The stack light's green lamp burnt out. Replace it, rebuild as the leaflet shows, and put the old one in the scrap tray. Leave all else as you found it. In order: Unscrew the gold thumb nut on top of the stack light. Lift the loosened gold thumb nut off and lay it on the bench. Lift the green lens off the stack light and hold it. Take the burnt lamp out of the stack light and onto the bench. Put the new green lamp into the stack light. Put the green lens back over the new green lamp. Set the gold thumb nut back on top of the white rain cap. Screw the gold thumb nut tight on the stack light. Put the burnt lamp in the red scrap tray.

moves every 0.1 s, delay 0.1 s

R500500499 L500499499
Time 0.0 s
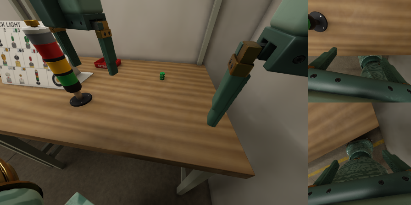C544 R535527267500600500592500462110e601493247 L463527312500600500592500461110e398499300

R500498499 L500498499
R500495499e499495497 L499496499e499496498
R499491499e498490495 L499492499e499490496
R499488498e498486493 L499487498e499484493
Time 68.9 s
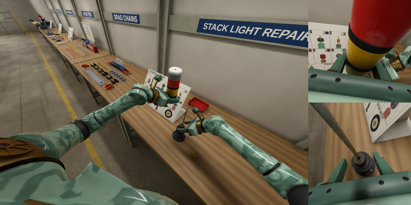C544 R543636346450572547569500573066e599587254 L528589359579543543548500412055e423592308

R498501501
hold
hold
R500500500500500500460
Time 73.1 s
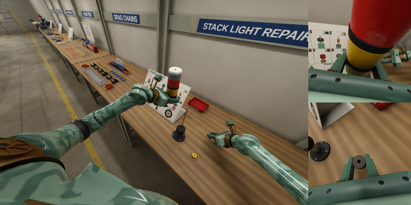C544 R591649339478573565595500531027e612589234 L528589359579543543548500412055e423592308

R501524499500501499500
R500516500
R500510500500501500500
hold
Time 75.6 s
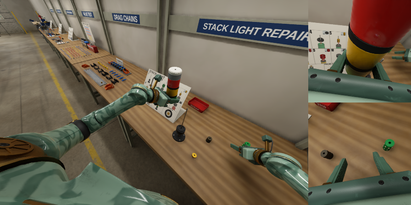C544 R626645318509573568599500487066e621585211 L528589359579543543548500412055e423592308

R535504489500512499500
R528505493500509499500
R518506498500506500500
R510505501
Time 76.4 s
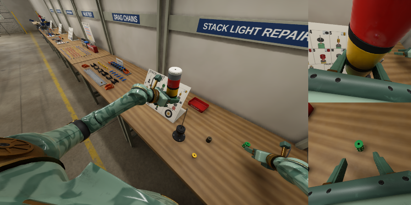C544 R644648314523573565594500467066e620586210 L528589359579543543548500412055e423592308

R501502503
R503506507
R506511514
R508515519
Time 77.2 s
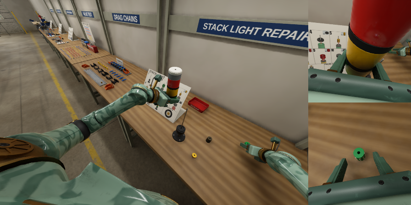C544 R648657325523573565594500467066e616589225 L528589359579543543548500412055e423592308

R504507510
R503504506
R502502502500500500500
hold
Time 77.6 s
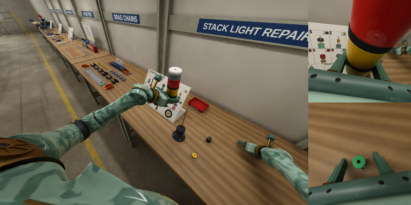C544 R650660330523573565594500467066e612589234 L528589359579543543548500412055e423592308

hold
hold
R500499499500500500460
R499499499500500500460
R499500499500500500460
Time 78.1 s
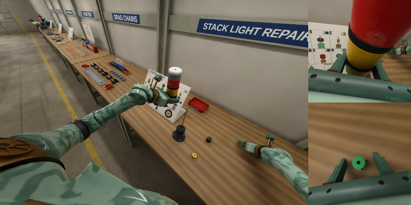C544 R650660330523573565594500467060e612589234 L528589359579543543548500412055e423592308

R500500500500500500470
hold
hold
R500497499
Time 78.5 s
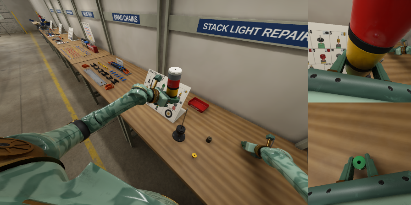C544 R650660330523573565594500467027e612589234 L528589359579543543548500412055e423592308

R500492499
R498482500500499500500
R496471501500498500500
R493461501500496500500
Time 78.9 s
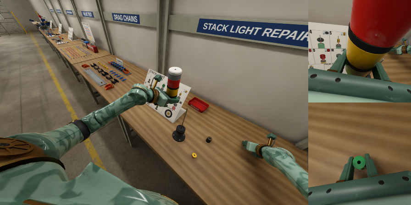C544 R650657330523573565594500467027e614588232 L528589359579543543548500412055e423592308

R487454502501493500500
R480450503500491500500
R475450504500489501500
R470452506500488501500
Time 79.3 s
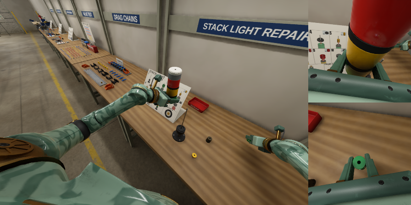C544 R645639331518572567597499475027e620582225 L528589359579543543548500412055e423592308

R465455507500487501500
R461458507500487501500
R458460507500487500500
R455463508500487500500
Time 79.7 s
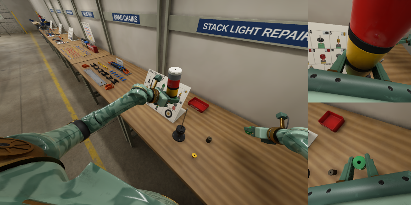C544 R631620333505572569600500493027e625576223 L528589359579543543548500412055e423592308

R453465509500487501500
R451469509500487501500
R450471509500487501500e499491518
R449473509500487500500
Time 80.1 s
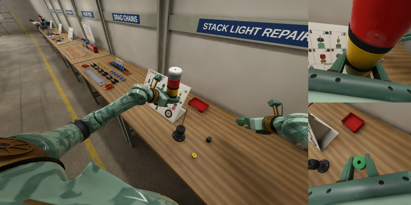C544 R611605336493572569599500511027e626573227 L528589359579543543548500412055e423592308

R448475508500487500500
R447478508500488500500
R446479509500489501500
R446481509500489500500
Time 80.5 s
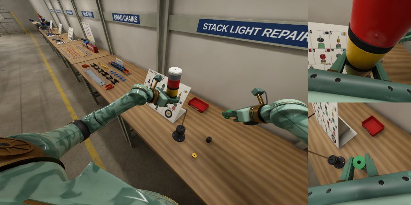C544 R590595340481572566596500529027e624571237 L528589359579543543548500412055e423592308

R446483508500489500500
R447486508500489500500
R448489508500490500500
R450491508500491501500
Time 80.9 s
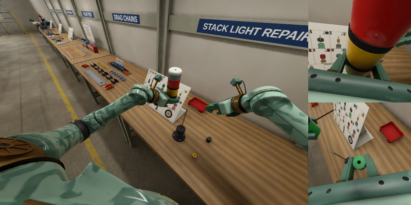C544 R567589344470573562590500544027e617569249 L528589359579543543548500412055e423592308

R456494507500493500500
R463497505500494500500
R471501504500495500500
R480503502
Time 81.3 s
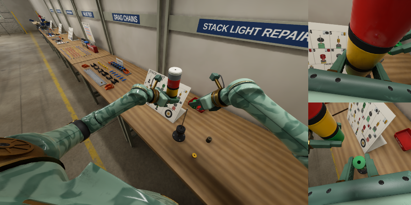C544 R548586347464573558585500553027e609569260 L528589359579543543548500412055e423592308

R489505501501498500500
R495504500
hold
R499500499
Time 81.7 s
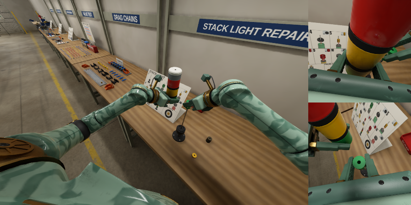C544 R542588348461573557583500556027e606570262 L528589359579543543548500412055e423592308

hold
hold
R501500499
R502502499
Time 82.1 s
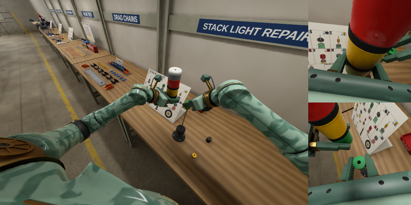C544 R542588348461572557583500556027e606570262 L528589359579543543548500412055e423592308

R502504499
R501505499
R500505499
R500505499
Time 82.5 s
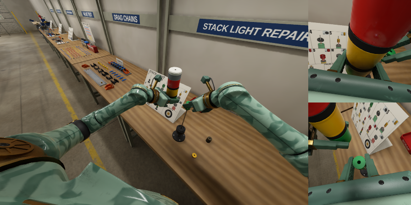C544 R542590347461572557583500556027e606571261 L528589359579543543548500412055e423592308

R500505499
R500505500
R500504500
R499503499
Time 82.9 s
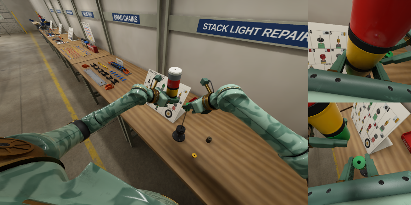C544 R542593348461572557583500556027e606572261 L528589359579543543548500412055e423592308

R499502499
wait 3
R500500499
hold
R501502499
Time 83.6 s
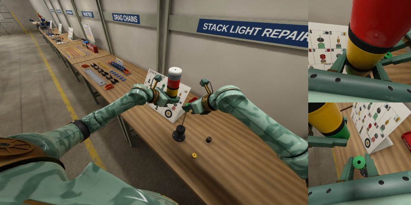C544 R542593348461572557583500556027e605573260 L528589359579543543548500412055e423592308

R501503499
R500503499
R499503499
R499503500
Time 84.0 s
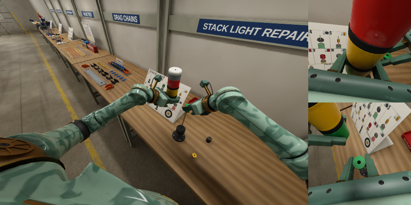C544 R542595347461572557583500556027e605573260 L528589359579543543548500412055e423592308

R500503500
R500502499
hold
hold
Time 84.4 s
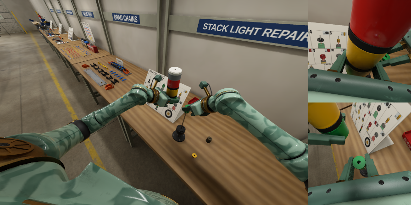C544 R542596347461572557583500556027e605574260 L528589359579543543548500412055e423592308

hold
R500503500
R500508500
R500517499
R500525499
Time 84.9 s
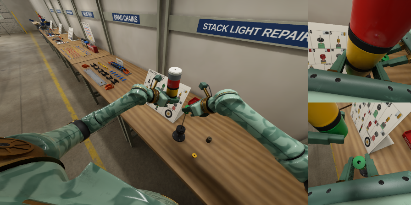C544 R542598348461572557583500556027e605575259 L528589359579543543548500412055e423592308

R500532499
R499538499
R500541499
R500540499
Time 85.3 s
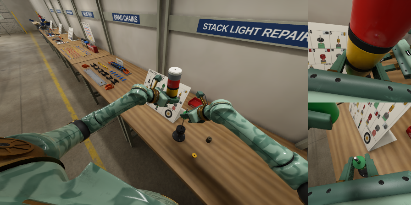C544 R542611348461573557583500556027e603581256 L528589359579543543548500412055e423592308

R500537499
R499533499
R499528499
R500524499
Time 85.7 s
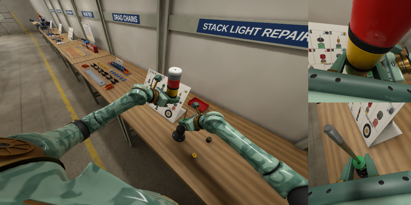C544 R542627348461573557583500556027e599588253 L528589359579543543548500412055e423592308

R500519499
R500515499
R500509499
R500505500
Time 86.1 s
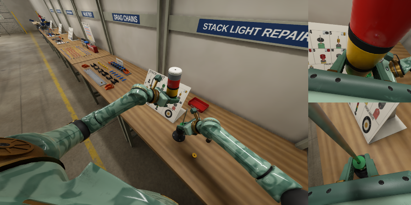C544 R542636348462572557583500556027e597591252 L528589359579543543548500412055e423592308

hold
R500501499
hold
hold
R500501499499500501539
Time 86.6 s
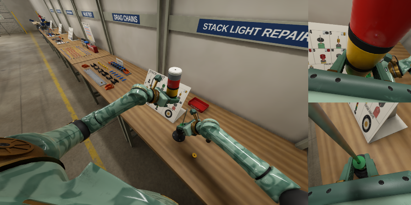C544 R542637348462572557583499556027e596591252 L528589359579543543548500412055e423592308

hold
R500500500500500500500
hold
R501497498
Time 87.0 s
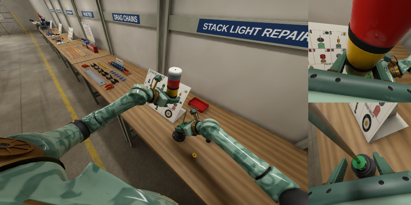C544 R542638348461572557583500556066e596591252 L528589359579543543548500412055e423592308

R503494495 L502499498
R506489491 L506499495
R509483486 L510499493
R512476482501499501500 L514499491
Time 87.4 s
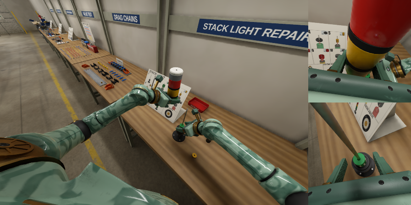C544 R544634345461572557583500556066e599591250 L529589358580543543548500412055e424592308

R514472480501497501500 L518499488
R515467481502495502500 L521499486
R516460484504493504500 L524498484
R518455485506490505500 L524499485500501500500
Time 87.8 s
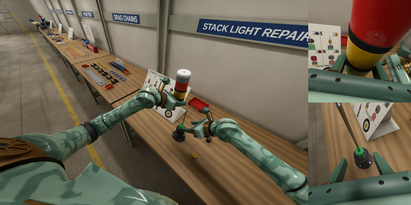C544 R550622337457570557580500560066e608587244 L537589353579543543548500412055e431595308

R519455486507488506500 L521500486
R520456487507488507500e521483482 L517503489
R520460487506489507500 L513507491
R517464489505490506500 L509511493
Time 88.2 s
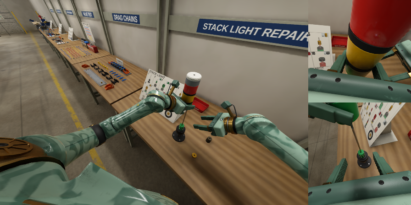C544 R558603332443560556570500572066e619578237 L546590348580543542547500412055e439598307

R513469492504493504500 L506514495
R509475495502495503500 L503516497
R504482497 L500516499
R501490499 L499512500
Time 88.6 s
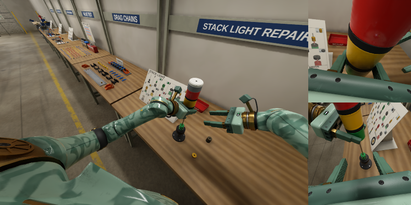C544 R564592328435555552563500578066e624573232 L548597346580543542547500412055e441600304

L499507500
R500499499 L500504499
L500501499
hold
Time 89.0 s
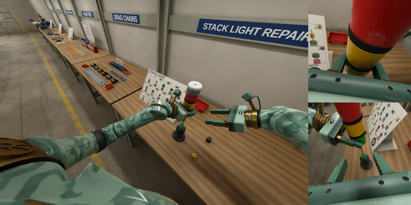C544 R564590328435555552563500578066e624572232 L548600346580543542547500412055e441601302

hold
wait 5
L499499501
hold
L499500501
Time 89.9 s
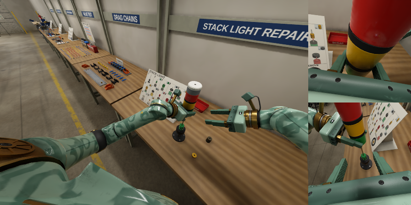C544 R564590328435555552563500578066e624572232 L548600347580543542547500412055e441601303

L500502500
L500503500
L500504499
L500506499
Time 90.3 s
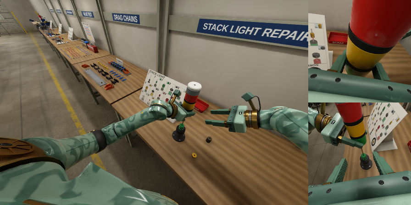C544 R564590328435555552563500578066e624572232 L548601347580543542547500412055e440601302

L499509499
L499510499
L500509499
L500506499
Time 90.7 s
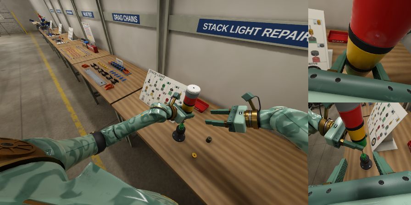C544 R564590328435555552563500578066e624572232 L548605347580543542547500412055e440602301

L500504499
hold
hold
hold
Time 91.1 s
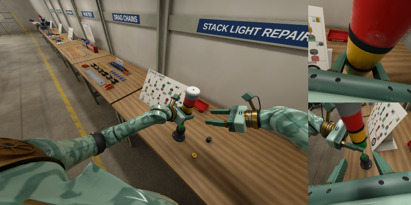C544 R564590328435555552563500578066e624572232 L548607347580543542547500412055e440603300

L499500500
L499502500
L500505500
L500506499
L500504499
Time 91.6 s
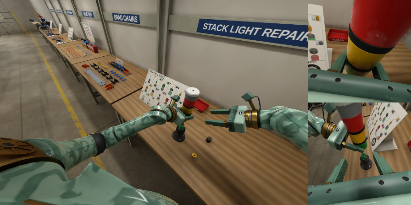C544 R564590328435555552563500578066e624572232 L548608347580543542547500412055e439603300

L499502500
hold
L499500499
hold
